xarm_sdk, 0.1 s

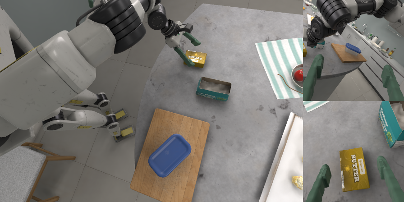R 674 -181 69, 44 -45 -78, -71 -70 1, 100. L 433 108 278, 0 -99 -12, -92 -4 38, 124. Camera 382 -550 786, 2 34 -94, 88 -45 -15
right.set_servo_cartesian([673.9, -181.1, 68.9, 179.6, -38.9, -45.3])
right.set_gripper_position(685)
left.set_servo_cartesian([432.6, 107.7, 278.2, 108.3, -66.6, -17.1])
left.set_gripper_position(850)

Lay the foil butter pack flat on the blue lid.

right.set_servo_cartesian([680.7, -186.4, 47.9, 179.8, -38.9, -45.3])
left.set_servo_cartesian([432.9, 107.3, 278.2, 108.3, -66.6, -17.1])
